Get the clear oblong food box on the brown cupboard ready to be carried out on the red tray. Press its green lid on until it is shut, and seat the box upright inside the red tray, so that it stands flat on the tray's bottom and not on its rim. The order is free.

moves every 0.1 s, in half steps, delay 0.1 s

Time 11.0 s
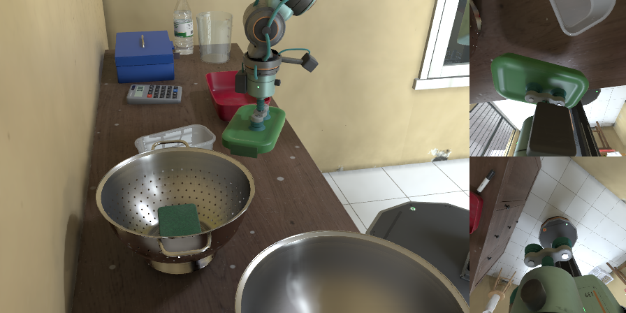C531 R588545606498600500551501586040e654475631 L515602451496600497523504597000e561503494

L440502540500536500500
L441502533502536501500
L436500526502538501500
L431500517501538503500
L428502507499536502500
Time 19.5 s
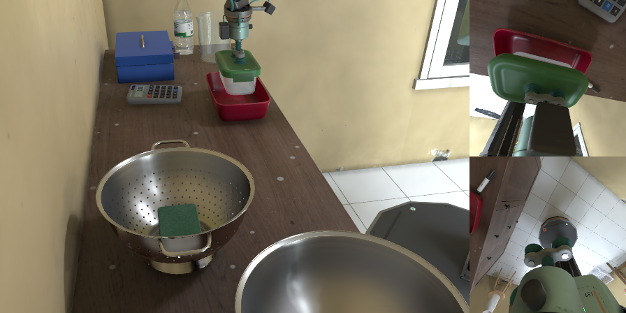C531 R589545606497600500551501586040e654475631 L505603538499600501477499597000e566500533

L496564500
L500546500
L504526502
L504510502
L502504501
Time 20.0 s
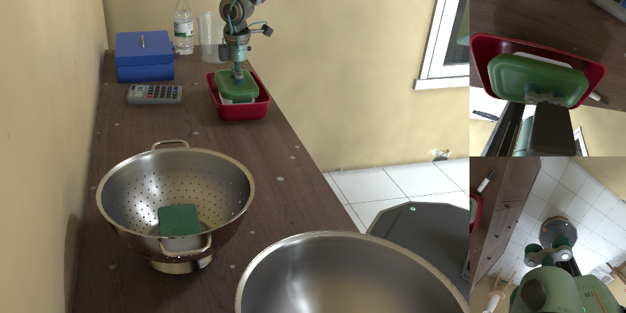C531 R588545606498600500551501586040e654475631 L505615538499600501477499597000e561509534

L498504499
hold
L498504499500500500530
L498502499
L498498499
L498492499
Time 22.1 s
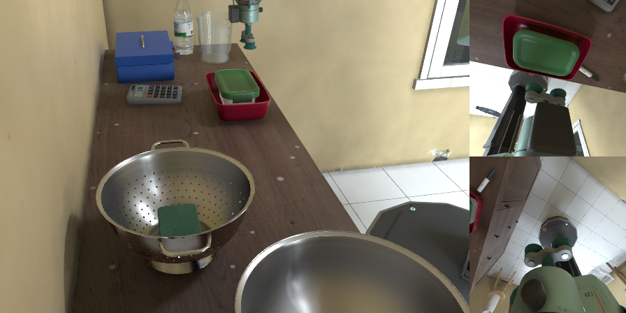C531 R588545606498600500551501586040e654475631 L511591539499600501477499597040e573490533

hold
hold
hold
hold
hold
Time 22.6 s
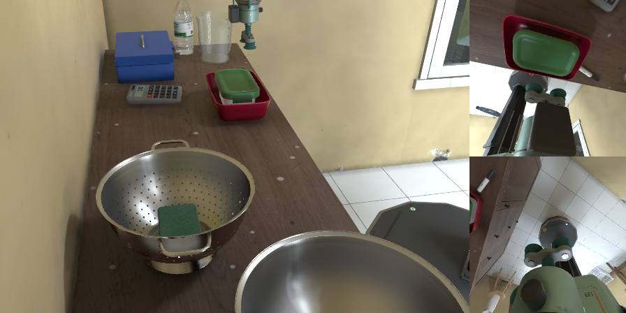C531 R588545606498600500551501586040e654475631 L511591539499600501477499597040e573490533

hold
hold
hold
hold
hold
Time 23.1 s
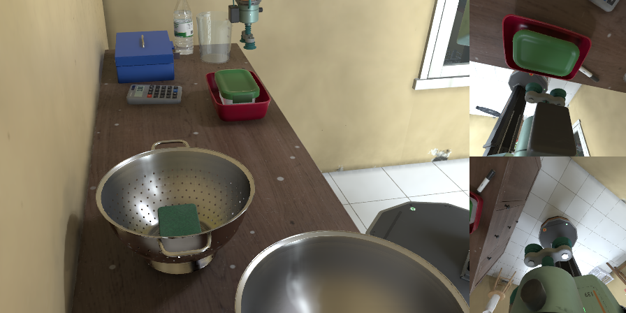C531 R588545606498600500551501586040e654475631 L511591539499600501477499597040e573490533

done
